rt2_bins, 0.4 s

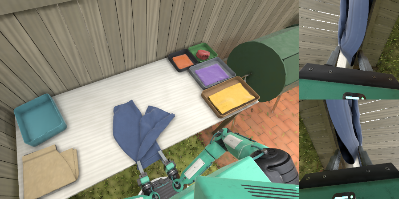R 364 -79 -1, 99 7 -15, 15 0 99, 47. L 366 69 0, 99 -7 -15, -15 0 -99, 47. Base. Camera 180 113 1067, 47 -25 -85, -44 -90 2

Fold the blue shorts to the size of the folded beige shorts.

0 129 128 133 129 117 128 199 129 128 133 128 117 128 198 128 128 128
